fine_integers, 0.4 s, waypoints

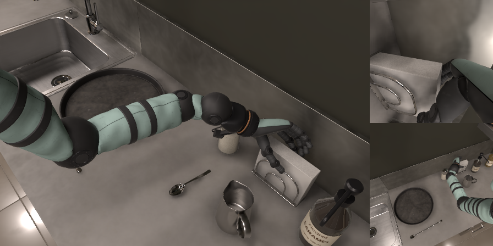R 573 -277 113, -1 -83 -56, 100 -1 0, 56, tips 15 10 125, 24 80 126, 5 82 125, -14 82 122, -35 81 109. Camera 73 -433 733, 46 50 -74, 75 -67 2
57334,-27685,11277,16415,16300,-8669,5595,1528,1019,12461,2352,8050,12580,500,8178,12539,-1391,8199,12176,-3516,8085,10941

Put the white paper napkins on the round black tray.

57340,-27681,11286,16413,16293,-8664,4161,1533,1687,12462,2221,7129,12586,500,7347,12541,-1361,7372,12178,-3344,7244,10940
